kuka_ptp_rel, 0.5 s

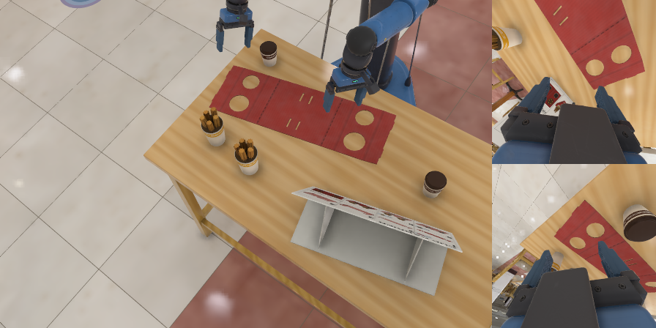R joints 17 -10 113 8 -80 107, 448 -297 156, 40 1 -92, -77 55 -33, 90. L joints -9 8 103 1 -97 -120, 527 137 202, 24 -7 -97, -74 63 -23, 90. Torso joints 806. Camera 1313 466 1436, -34 -34 -88, -52 85 -12

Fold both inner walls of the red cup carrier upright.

R: PTP_REL {A1 -2.23, A2 5.72, A3 -8.77, A4 -3.67, A5 -5.63, A6 -49.83}
R: GRIP(87.0)
L: PTP_REL {A1 3.42, A2 -3.93, A3 -3.49, A4 0.18, A5 1.30, A6 52.04}
L: GRIP(87.0)
